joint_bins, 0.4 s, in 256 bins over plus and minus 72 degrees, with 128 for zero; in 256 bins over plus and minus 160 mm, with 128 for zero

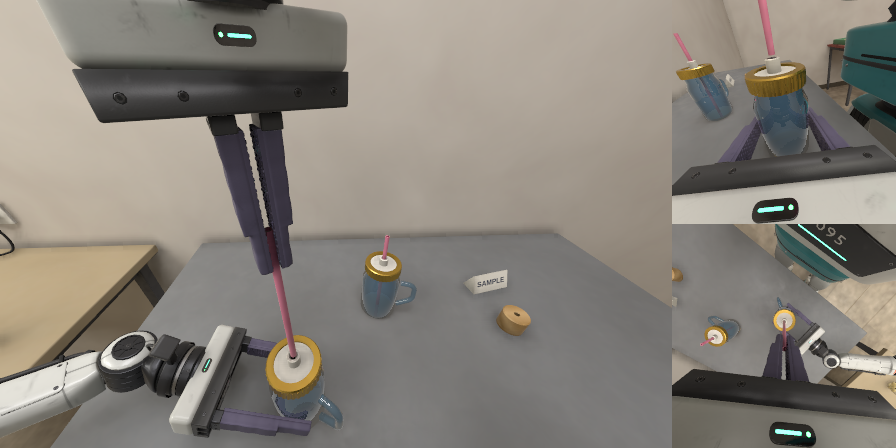R joints 149 5 -105 84 -31 92 49, 323 26 328, 0 -1 -100, -38 93 0, 7. L joints 57 59 -86 116 148 -40 86, 318 15 52, -17 -95 -26, -99 17 0, 80. Torso joints 322. Base. Camera 159 -11 462, 83 -11 -54, -13 -99 0

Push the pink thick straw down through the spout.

127 128 128 130 127 126 128 9 128 128 128 128 128 128 128 143 128 128 128 128
